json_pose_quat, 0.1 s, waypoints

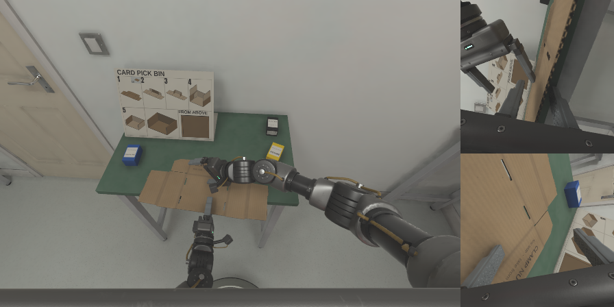R 552 110 922, 34 76 -56, 22 52 83, 109. L 454 76 863, 100 -9 0, 0 0 -100, 40. Base. Head 0 53. Camera 123 0 1620, 60 0 -80, 0 -100 0
{"right": {"position": [0.552, 0.110, 0.922], "rotation": [0.099, 0.179, 0.866, 0.457], "gripper": 0.109}, "left": {"position": [0.454, 0.076, 0.863], "rotation": [0.477, -0.476, 0.523, -0.522], "gripper": 0.040}, "base": [0.000, 0.000, 0.000], "head": [-0.001, 0.931]}

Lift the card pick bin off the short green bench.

{"right": {"position": [0.550, 0.110, 0.919], "rotation": [0.095, 0.181, 0.866, 0.456], "gripper": 0.110}, "left": {"position": [0.454, 0.076, 0.862], "rotation": [0.476, -0.474, 0.524, -0.523], "gripper": 0.000}, "head": [0.008, 0.928]}
